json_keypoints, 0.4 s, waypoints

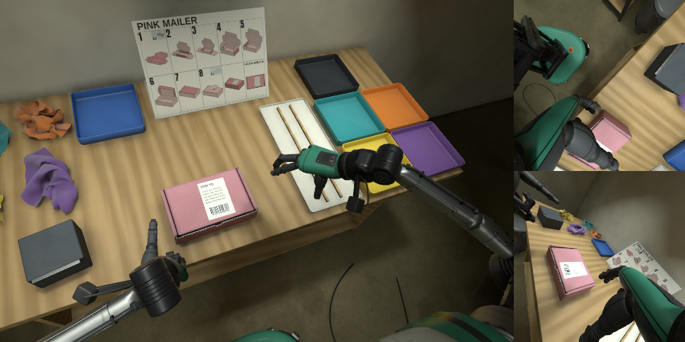R 473 -198 1012, 13 12 -98, 72 67 18, 96, tips 15 -12 123, 24 106 124, 7 106 125, -10 40 66, -21 39 59. L 428 143 990, 88 -13 -47, 46 -7 89, 94, tips 15 7 124, 23 -101 125, 6 -101 126, -10 -40 66, -21 -39 59. Base. Camera 185 103 1654, 45 -29 -84, -35 -93 13
{"right": {"points": [457.6, -212.3, 1129.9, 430.9, -236.4, 1001.6, 514.9, -159.0, 1022.0], "thumb": [14.9, -12.4, 122.9], "index": [23.9, 106.0, 124.1], "middle": [6.7, 105.7, 125.3], "ring": [-9.7, 40.4, 66.0], "little": [-21.3, 38.9, 59.2]}, "left": {"points": [322.4, 158.2, 1045.5, 453.7, 139.2, 1039.9, 401.5, 147.2, 939.4], "thumb": [15.3, 7.4, 124.5], "index": [23.5, -101.2, 125.4], "middle": [6.5, -101.1, 125.6], "ring": [-9.6, -40.2, 65.6], "little": [-21.0, -39.0, 59.4]}, "base": [0.0, 0.0, 0.000]}

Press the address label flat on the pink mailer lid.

{"done": true}
